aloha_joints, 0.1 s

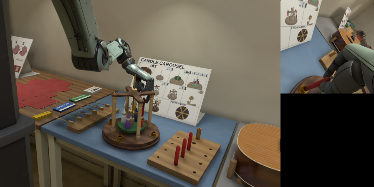R joints -19 29 63 -42 -104 84, 632 44 138, -18 -14 -97, 26 -96 9, 0, tips 19 44 149, 21 72 150, 8 54 76, -13 51 67. Torso joints 780. Base. Camera -276 -415 527, 83 44 -34, 49 -87 7
[-0.336, 0.514, 1.096, -0.740, -1.815, 1.466, 0.00, 0.019, 0.044, 0.149, 0.021, 0.072, 0.150, 0.008, 0.054, 0.076, -0.013, 0.051, 0.067, 0.780, 0.000, 0.000, 0.000]

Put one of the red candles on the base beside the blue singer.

[-0.336, 0.516, 1.090, -0.738, -1.812, 1.469, 0.00, 0.021, 0.053, 0.146, 0.022, 0.064, 0.147, 0.008, 0.054, 0.076, -0.013, 0.051, 0.067, 0.780, 0.000, 0.000, 0.000]
